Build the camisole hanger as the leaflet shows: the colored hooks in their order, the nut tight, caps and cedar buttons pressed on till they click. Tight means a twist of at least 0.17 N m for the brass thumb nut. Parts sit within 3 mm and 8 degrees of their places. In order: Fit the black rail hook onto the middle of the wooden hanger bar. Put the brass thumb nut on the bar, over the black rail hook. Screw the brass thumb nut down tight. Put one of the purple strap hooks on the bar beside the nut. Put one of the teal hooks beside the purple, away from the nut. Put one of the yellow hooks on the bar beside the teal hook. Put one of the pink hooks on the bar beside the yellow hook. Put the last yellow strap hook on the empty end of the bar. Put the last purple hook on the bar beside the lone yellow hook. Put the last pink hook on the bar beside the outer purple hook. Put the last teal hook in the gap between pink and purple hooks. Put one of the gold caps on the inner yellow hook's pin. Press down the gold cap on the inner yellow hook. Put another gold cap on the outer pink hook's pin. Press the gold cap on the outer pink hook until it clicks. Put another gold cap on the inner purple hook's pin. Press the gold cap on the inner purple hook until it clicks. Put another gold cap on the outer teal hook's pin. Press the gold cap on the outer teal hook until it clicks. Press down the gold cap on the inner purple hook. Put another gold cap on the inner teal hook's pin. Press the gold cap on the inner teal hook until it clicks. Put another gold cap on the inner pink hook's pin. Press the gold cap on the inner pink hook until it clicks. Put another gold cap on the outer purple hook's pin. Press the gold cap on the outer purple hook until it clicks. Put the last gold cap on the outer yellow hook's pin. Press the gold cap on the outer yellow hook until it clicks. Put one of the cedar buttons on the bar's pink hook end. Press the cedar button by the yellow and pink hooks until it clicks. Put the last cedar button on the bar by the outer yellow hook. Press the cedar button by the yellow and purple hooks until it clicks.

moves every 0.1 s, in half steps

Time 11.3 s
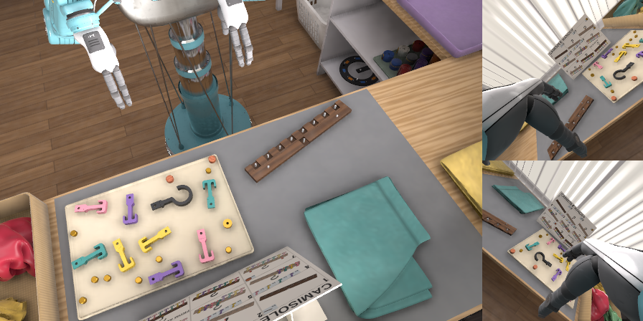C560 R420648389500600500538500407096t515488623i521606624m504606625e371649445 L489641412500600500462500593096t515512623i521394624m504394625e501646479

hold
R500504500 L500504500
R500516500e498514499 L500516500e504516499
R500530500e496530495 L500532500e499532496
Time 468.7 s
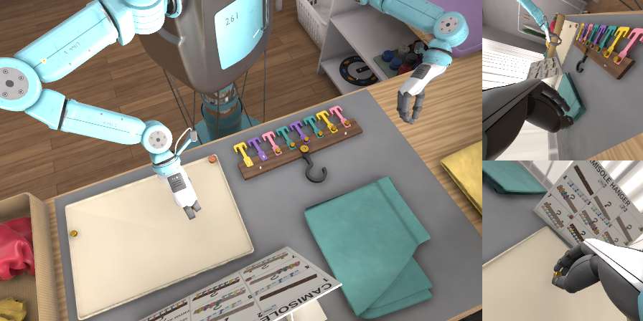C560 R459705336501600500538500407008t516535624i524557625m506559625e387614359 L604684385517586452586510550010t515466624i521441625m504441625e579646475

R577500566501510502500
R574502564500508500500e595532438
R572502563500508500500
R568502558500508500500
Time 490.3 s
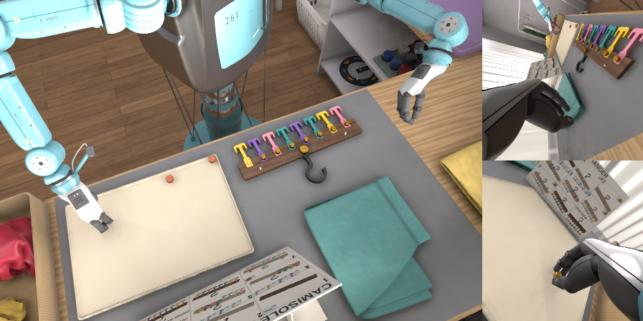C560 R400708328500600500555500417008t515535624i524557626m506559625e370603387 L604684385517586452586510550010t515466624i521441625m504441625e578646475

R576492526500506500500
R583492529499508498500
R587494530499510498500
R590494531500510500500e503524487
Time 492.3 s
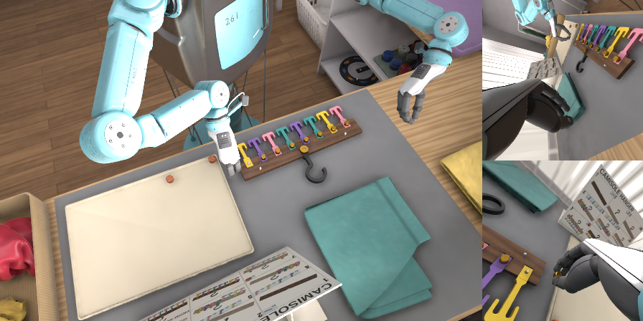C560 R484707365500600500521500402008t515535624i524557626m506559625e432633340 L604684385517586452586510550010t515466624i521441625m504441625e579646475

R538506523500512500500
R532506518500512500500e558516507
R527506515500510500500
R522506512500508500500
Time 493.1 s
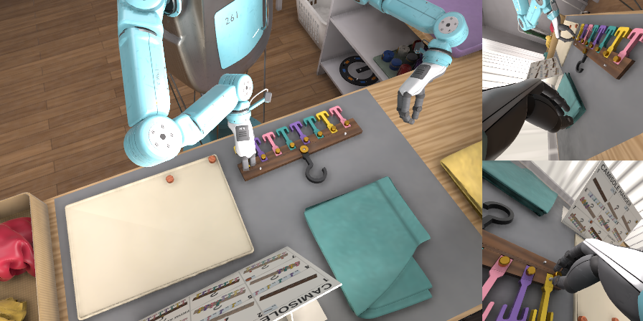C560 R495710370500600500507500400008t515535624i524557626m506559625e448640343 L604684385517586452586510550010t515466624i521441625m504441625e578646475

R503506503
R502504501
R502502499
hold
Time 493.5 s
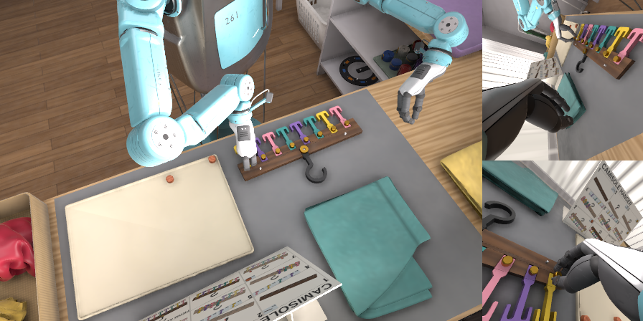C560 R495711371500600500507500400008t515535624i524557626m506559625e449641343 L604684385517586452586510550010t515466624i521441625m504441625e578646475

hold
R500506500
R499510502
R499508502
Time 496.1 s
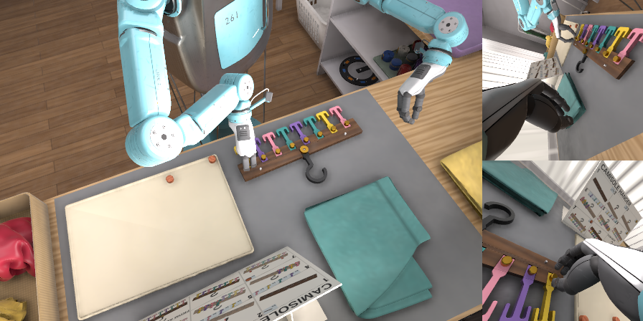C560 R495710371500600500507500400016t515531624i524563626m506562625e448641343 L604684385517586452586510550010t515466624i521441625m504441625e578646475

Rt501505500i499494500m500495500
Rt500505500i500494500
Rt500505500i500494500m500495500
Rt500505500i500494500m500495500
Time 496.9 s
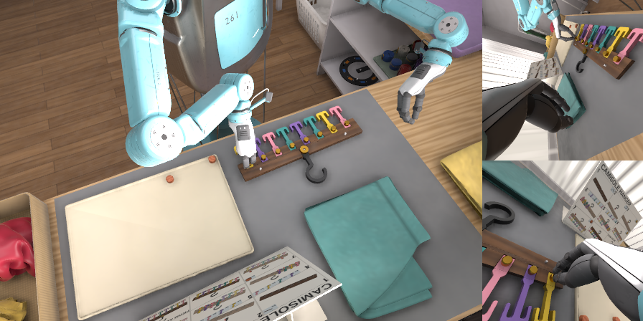C560 R495710371500600500507500400000t515541625i524551625m506552626e448641343 L604684385517586452586510550010t515466624i521441625m504441625e578646475

R500512500t502515494i498492497m500493496
R500512500t502518492i497490496m499491496
R500514500t502515494m499494497
R499516498t501509497i498495498m500498499
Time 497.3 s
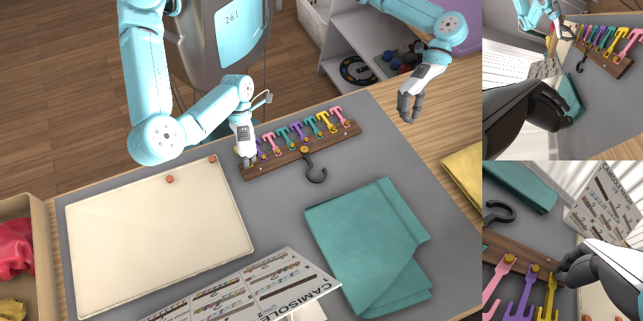C560 R495712371501600500508500400000t515544623i524549625m505549623e449641344 L604684386517586452586510550010t515466624i521441625m504441625e578646475

R497520497t501504499i499497499m501501501
R497522497
R498522499t501505498m500501501
R497522497501502502500t501506498m500500501
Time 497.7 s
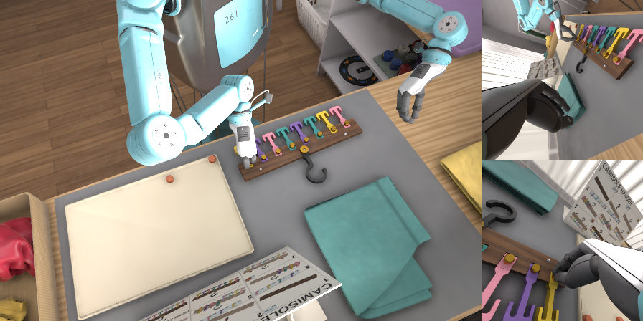C560 R495712371501600500508500400000t515543624i524549625m506549623e449641344 L604684386517586452586510550010t515466624i521441625m504441625e578646475

Rt501508498i498496499
Rt501509497i498495498
Rt502510497m500499500
R497514497
R497506497t502512496i498494498m500498500
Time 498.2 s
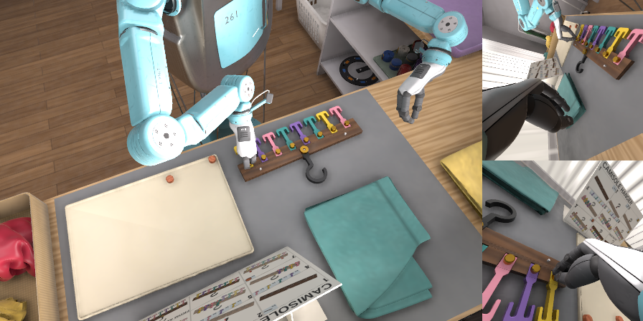C560 R495712371501600500507500400000t515543624i524549625m506549623e449641344 L604684386517586452586511550010t515466624i521441625m504441625e578646475

R499498496t502513495i498493497m500497499
R499490496
Rt501506497i499500500m500501500
R500496500t500495500i500508501m500508501
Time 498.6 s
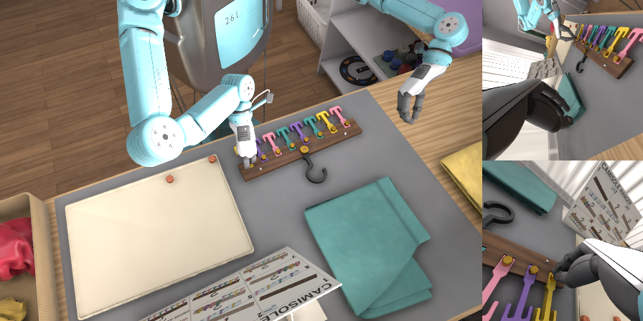C560 R495711371500600500507500400000t515544623i525550625m506550624e449641343 L604684385517586452586510550010t515466624i521441625m504441625e578646475

Rt500487501i500513500m500513501
Rt500486501i500508499m500512501
Rt500490501i500509500
hold
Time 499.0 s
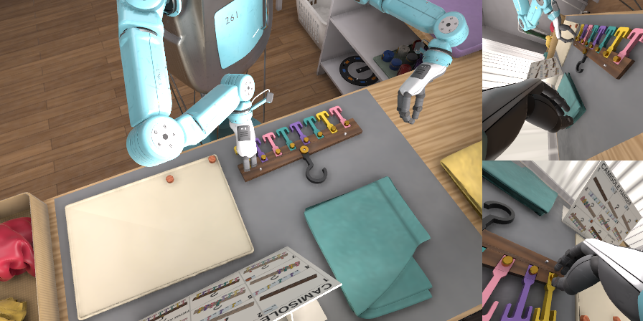C560 R495711371500600500507500400016t515531624i524560625m506563625e449641343 L604684385517586452586510550010t515466624i521441625m504441625e578646475

hold
hold
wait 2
R500506500
R500512500
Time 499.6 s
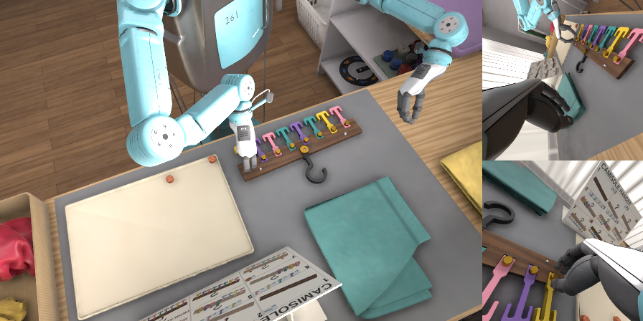C560 R495711371500600500507500400020t515529624i524564626m506564625e449641343 L604684385517586452586510550010t515466624i521441625m504441625e578646475

R500516500
R500514500
R500508500
hold
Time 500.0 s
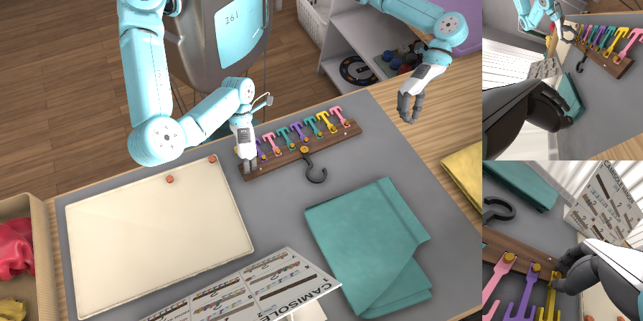C560 R495714371500600500507500400020t515529624i524564626m506564625e449642344 L604684385517586452586510550010t515466624i521441625m504441625e578646475

hold
Rt500506500i500494500m500496500
hold
Rt500506500i500493499m500496500
Rt500500499i500493499m500495500
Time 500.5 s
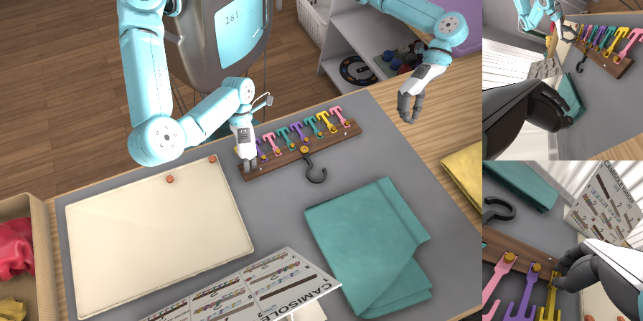C560 R495714371500600500507500400011t515534625i524559626m506560625e449642344 L604684385517586452586510550010t515466624i521441625m504441625e578646475

Ri500498499
Rt500503500m501500500
Rt501510498i499498499m500499499
Rt501516496i498495499m500497498
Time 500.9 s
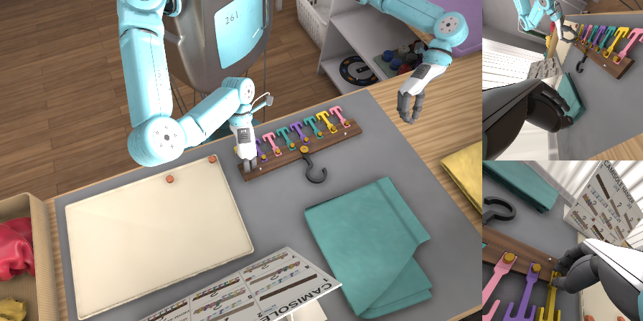C560 R495714371500600500507500400010t515534625i524557625m507559625e449642344 L604684385517586452586510550010t515466624i521441625m504441625e578646475

Rt501513496
Ri498493498m500495498
R500498500
R500496500
Rm499494497
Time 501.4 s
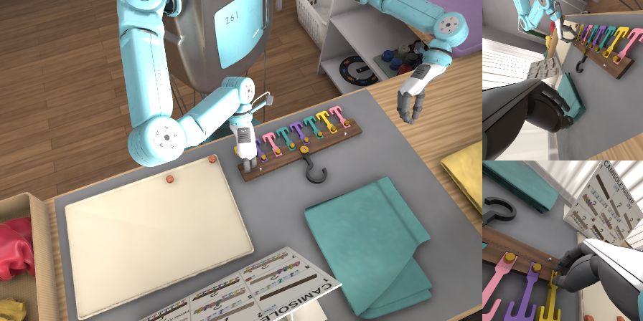C560 R495713371500600500507500400008t515536624i524557626m507559625e449642344 L604684385517586452586510550010t515466624i521441625m504441625e578646475

Rt501512496
Rt501513496i499492497
Rt501515495m500493497
Ri498491497
Ri498492497
R500502500
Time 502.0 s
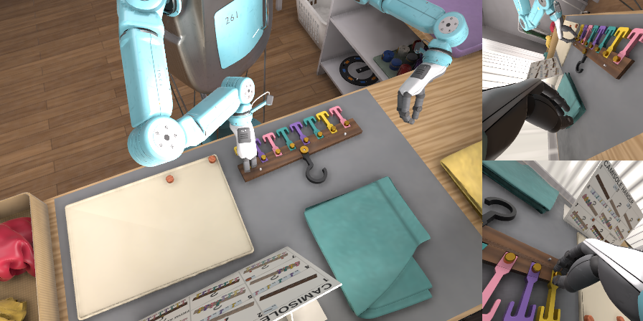C560 R495713371500600500507500400007t515536624i524556626m506559625e449642344 L604684385517586452586510550010t515466624i521441625m504441625e578646475

hold
R498502501
Rt501508498i499496499m500496499
Rt500501500i499500500m500499500
Rt500499500i500501500m500501500
Rt500499500i500501500m500502500
Rt500498500i500502500m500502500
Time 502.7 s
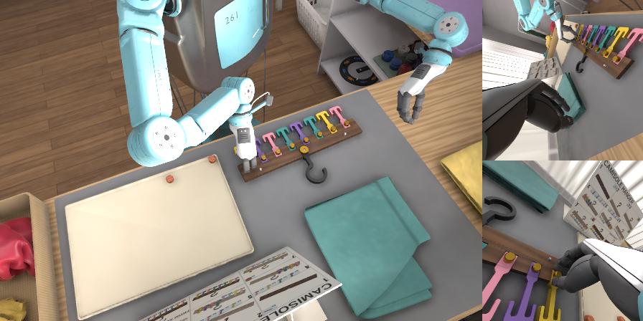C560 R495714371500600500507500400011t515534625i525558626m506561625e449642344 L604684385517586452586510550010t515466624i521441625m504441625e578646475

Rt500497500i500503500m500503500
Rt500496499i500506499m500505499
Ri499506499m500503500
Rt500498500i499503500m500501500
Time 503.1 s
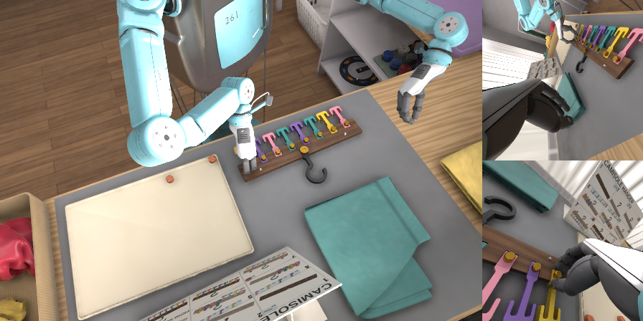C560 R495714371500600500507500400020t515530624i524564625m506565625e449642344 L604684385517586452586510550010t515466624i521441625m504441625e578646475

hold
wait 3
R502498499
R502494499
R500492500
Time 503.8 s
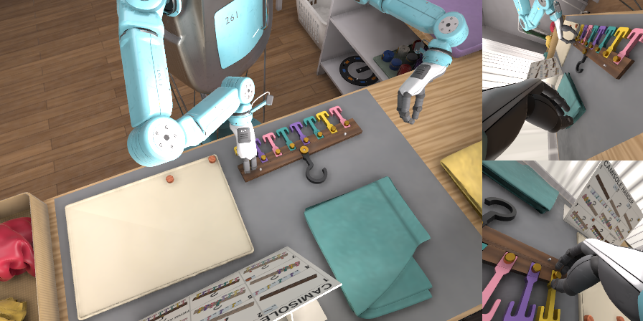C560 R495713371500600500507500400020t515529625i524564626m506564625e449642344 L604684385517586452586510550010t515466624i521441625m504441625e578646475

R500492500e503492497
R499492498
R498492501500498500500
R498492501500496500500
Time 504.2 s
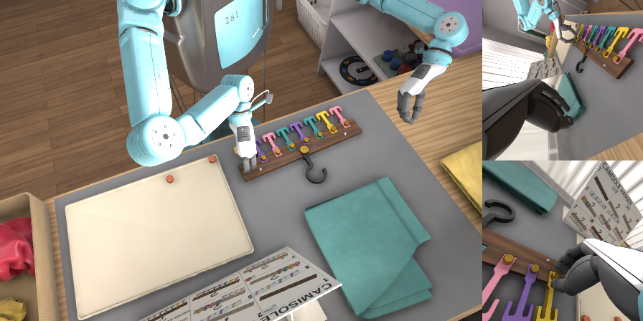C560 R495711371500600500508500400020t515529625i524564626m506564625e449641343 L604684385517586452586510550010t515466624i521441625m504441625e578645475

R498490499500494500500m500501500
R498490499500488500500
R498490499500482500500
R496490499500476500500
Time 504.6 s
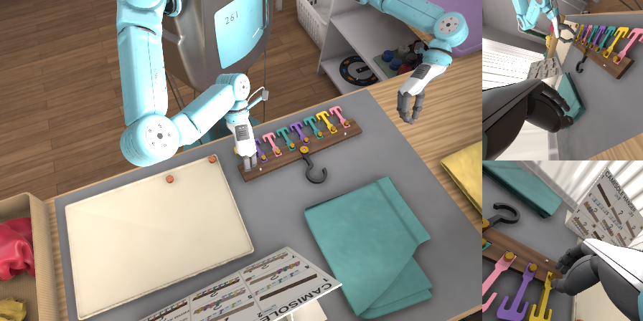C560 R494709370500600500518500402021t515529625i524564626m506565625e447639342 L604684385517586452586510550010t515466624i521441625m504441625e578646475

R495490497500472500500t500499500i500501500
R495490497500468500500e474470489
R495488497500464500500
R493488496500462500500
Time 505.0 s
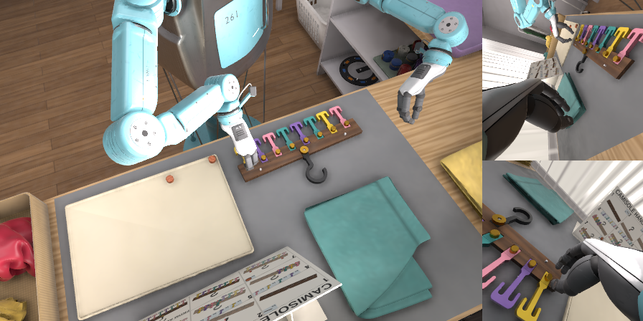C560 R493707370500600500542500409022t515528625i524565626m506565625e441633340 L604684385517586452586510550010t515466624i521441625m504441625e578645475

R491490496500462500500
R491490496500462500500
R491490496500462500500e436480501
R490490494500464500500
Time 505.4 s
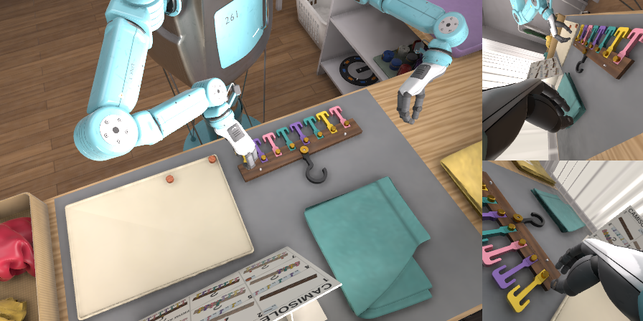C560 R491705369500600500565500424022t515528625i524565626m506565625e429628340 L604684385517586452586511550010t515466624i521441625m504441625e578645475

R489492497502464499500
R487492497502462499500e431480513
R485492498500462500500t500499500i500501500m500501500
R485494498499462498500
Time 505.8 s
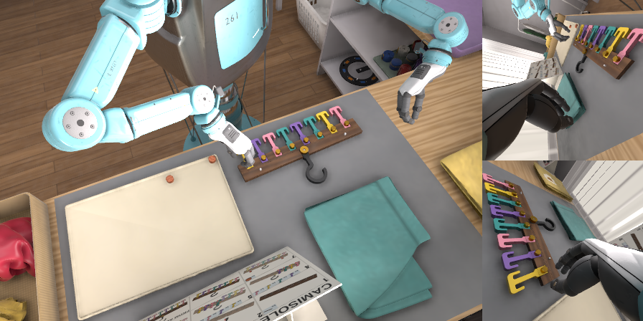C560 R488703369500600500584500445023t515528625i524566626m506566625e415624342 L604684385517586452586510550010t515466624i521441625m504441625e578646475

R487494497499462498500
R485496498500464500500
R485496498500464500500
R484498500502462499500
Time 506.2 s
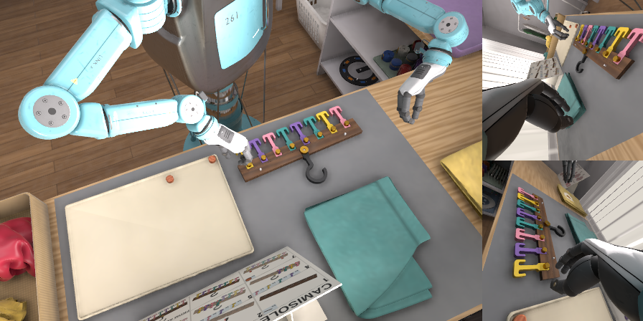C560 R485702368500600499596500471024t515527625i524566626m506566625e405619346 L604684385517586452586510550010t515466624i521441625m504441625e578646475

R482498503502462499500
R480498503501462502500
R480498503501462502500t500499500i500501500m500501500
R480500503500462500500
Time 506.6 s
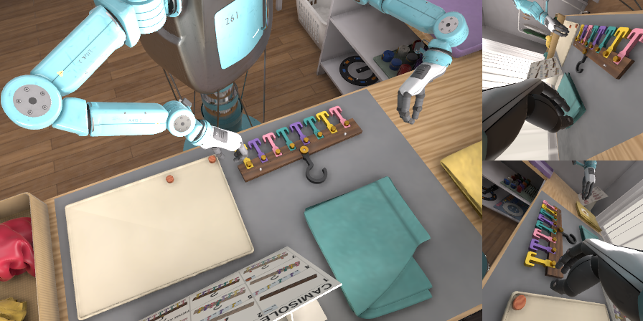C560 R481702369500600500600500498025t515527625i524567626m506566625e397617351 L604684385517586452586511550010t515466624i521441625m504441625e578646475

R480502503500462500500
R481502505500462500500
R483502505500462500500
R483502507500462500500
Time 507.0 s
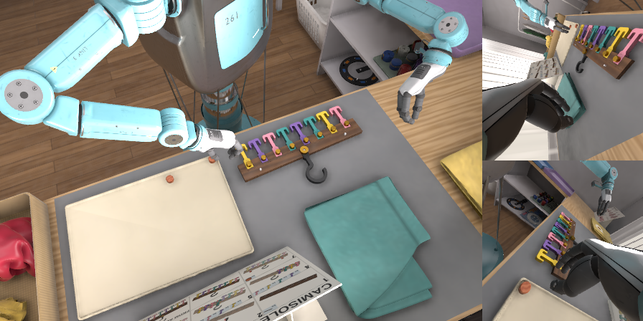C560 R477702370500600500597500526026t515527625i524567626m506567625e394616353 L604684385517586452586510550010t515466624i521441625m504441625e578646475

R484504509500462500500
R482506509500462500500
R484506509500462500500
R484506509500462500500
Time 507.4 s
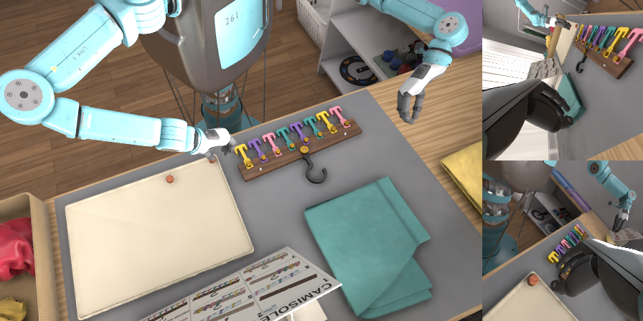C560 R473703372500600500586500551026t515527625i524567626m506567625e394616353 L604684385517586452586510550010t515466624i521441625m504441625e578646475

R486506508500462500500m500501500
R488508508500460500500
R487508506500460500500
R487508506500462500500
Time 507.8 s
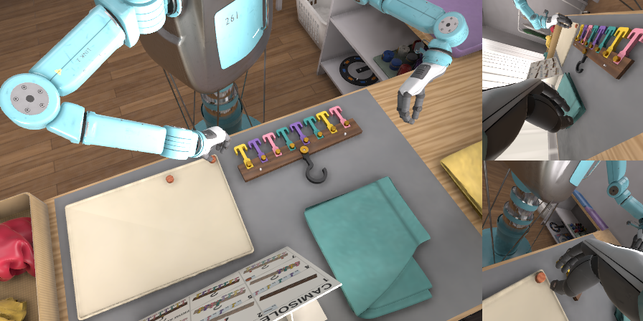C560 R471704374501600500568499574026t515527625i524567626m506568625e397617351 L604684385517586452586510550010t515466624i521441625m504441625e578646475

R489508505500464500500t500499500i500501500
R491508505500466500500
R493510504498468501500
R493510504498474501500
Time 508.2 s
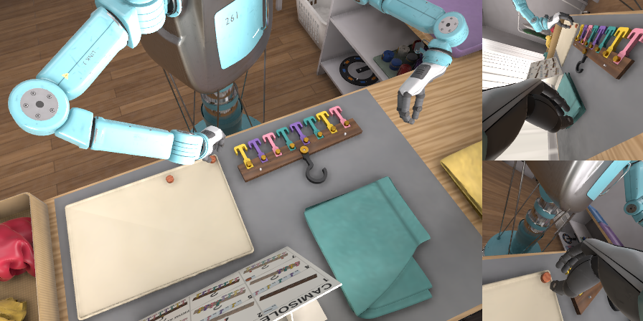C560 R469706375501600500548500588027t515526625i524568626m506568625e401618348 L604684385517586452586510550010t515466624i521441625m504441625e578646475

R495508504501480502500
R497508503501486502500
R497508503500490500500m500501500
R497508503
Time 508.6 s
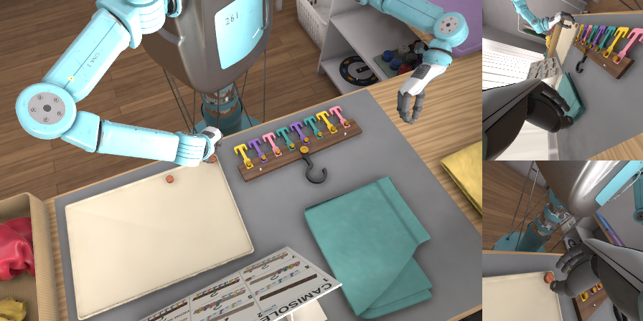C560 R468708375500600500539500592027t515526625i524568626m506568625e404619347 L604684385517586452586510550010t515466624i521441625m504441625e578646475

R498508501
R498508501
R498506501t501499500i500501500
R500506500
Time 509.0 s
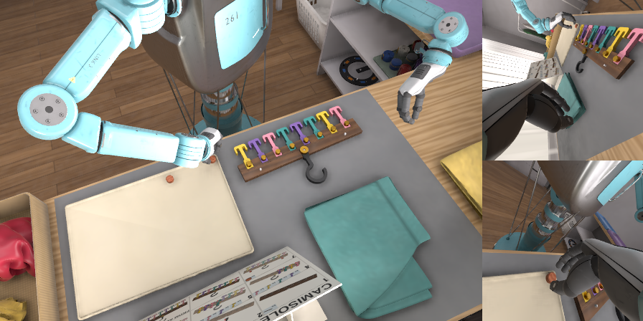C560 R467709376500600500539500592028t515526625i524568626m506569625e404619347 L604684385517586452586510550010t515466624i521441625m504441625e578646475

R500506500
hold
hold
hold
R501508502
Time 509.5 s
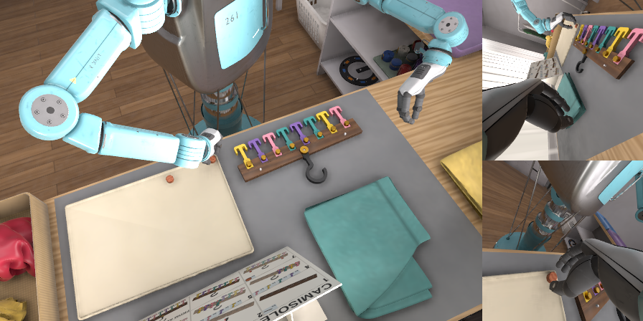C560 R467710376500600500539500592029t515525625i524569626m506569625e405620346 L604684385517586452586510550010t515466624i521441625m504441625e578646475

R499514504
R499516504
R500514500
R499512498
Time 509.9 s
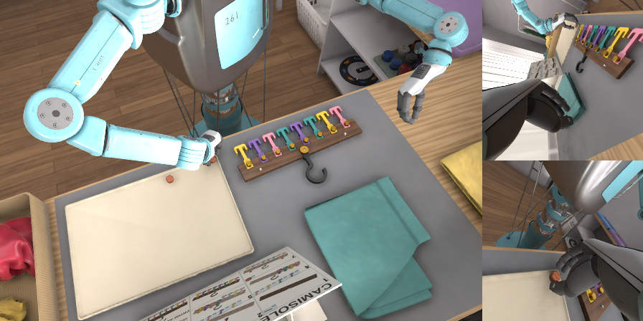C560 R467714376500600500539500592029t515525625i524569626m506569625e406621346 L604684385517586452586510550010t515466624i521441625m504441625e578646475

R498506494
R495502491
R495500489
R494500487
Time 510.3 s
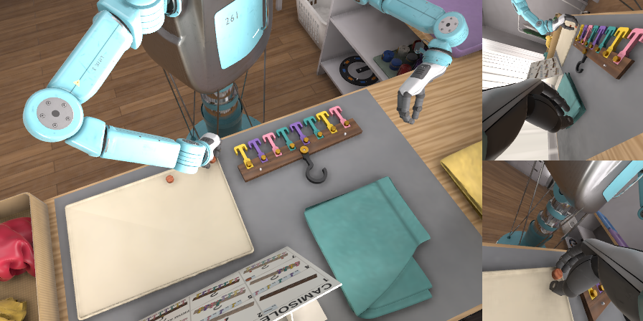C560 R466714374500600500539500592029t515525625i524569626m506569625e406621346 L604684385517586452586510550010t515466624i521441625m504441625e578646475

R496500485
R496500485
R496502487
R495504489
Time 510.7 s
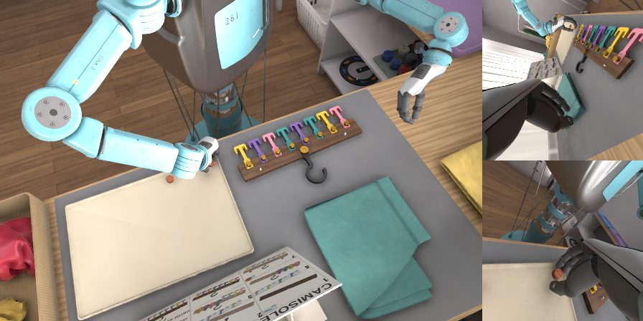C560 R465714371500600500539500592029t515525625i524569626m506569625e405620346 L604684385517586452586510550010t515466624i521441625m504441625e578646475

R495504491
R498504492
R499504496
hold
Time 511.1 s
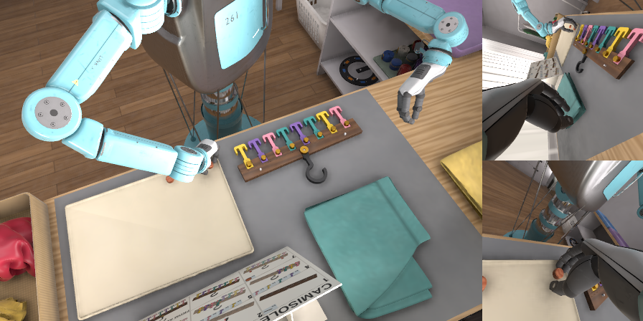C560 R465715370500600500539500592029t515525625i524569626m506569625e405621346 L604684385517586452586510550010t515466624i521441625m504441625e578646475

hold
hold
Rt500506500i500494500m500495500
hold
Ri500493500m500495500
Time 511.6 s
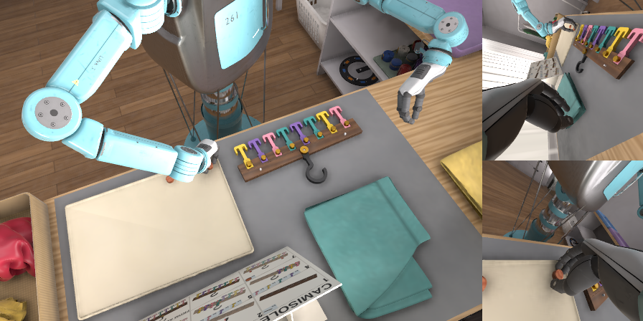C560 R465715370500600500539500592020t515530625i524564626m506565625e405621346 L604684385517586452586510550010t515466624i521441625m504441625e578646475

Rt500505500i500493500m500495500
Rt500505500i500493500m500495500
Rt500501499i500497499m500499499
Rt500508497i499496498m500497498
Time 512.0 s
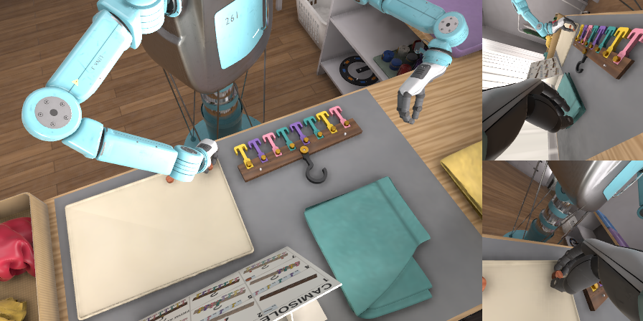C560 R465715370500600500539500592016t515530625i524560626m506562625e405621346 L604684385517586452586510550010t515466624i521441625m504441625e578646475

Rt501515495i498493497m500495497
Rt502520494i498491497m500492497
hold
Rm499492497
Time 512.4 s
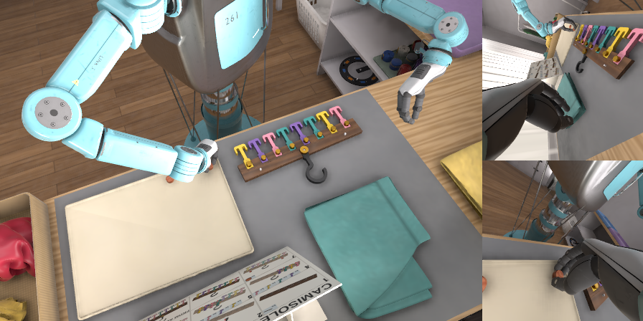C560 R465715370500600500539500592014t515533624i524560626m507562625e405621346 L604684385517586452586510550010t515466624i521441625m504441625e578646475

R500498500t502514495i498492497m499493497
R500496500t501512496m499494497
R502494499t501510497i499494498m500495498
R502492501t501509497i499496499
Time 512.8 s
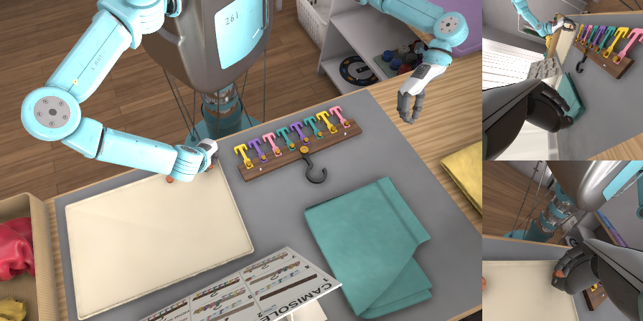C560 R465714370500600500539500592012t516533624i524557625m506563625e405620346 L604684385517586452586510550010t515466624i521441625m504441625e578646475

R504490501
R506490500t500508498i499498500
R509490502t500507498
R512490505
